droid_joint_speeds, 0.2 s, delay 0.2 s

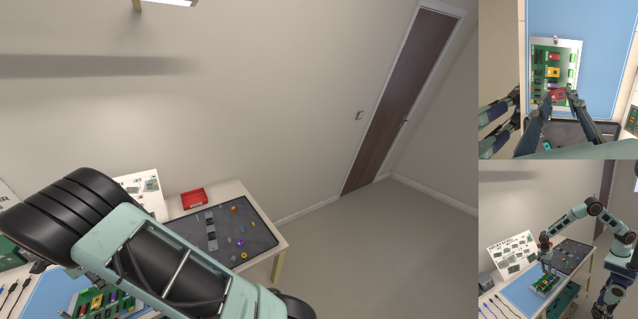R joints -51 46 -11 84 10 51 108, 442 400 111, 0 0 -100, 94 33 0, 34. Torso joints 441. Base. Camera 1 95 742, 78 -38 -51, -44 -90 0

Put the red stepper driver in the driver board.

[-0.21, 0.29, -0.13, -0.47, 0.14, 0.22, 0.77, 1.00, 0.000, 0.000, 0.000, 0.00]
